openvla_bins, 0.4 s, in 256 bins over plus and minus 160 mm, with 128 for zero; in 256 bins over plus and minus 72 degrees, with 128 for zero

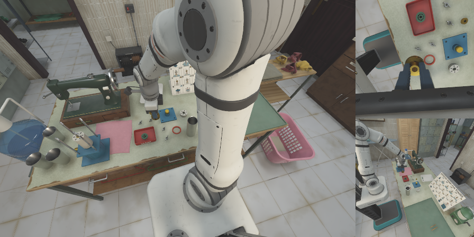R -107 -21 659, 0 59 81, -7 -81 58, 16. Base. Camera 801, 0 -58 -81

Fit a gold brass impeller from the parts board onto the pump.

53 130 104 128 126 124 0 128 128 128
